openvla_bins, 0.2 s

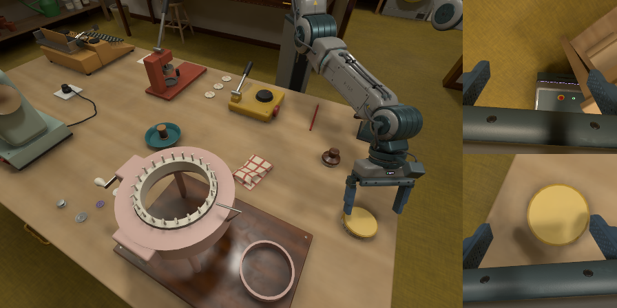R 340 130 543, 2 93 37, -100 2 0, 110. L 817 -120 593, 1 65 76, -96 22 -17, 110. Camera 551, -1 -66 -76

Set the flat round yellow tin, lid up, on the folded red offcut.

121 139 133 129 129 129 254 128 128 128 128 128 128 255
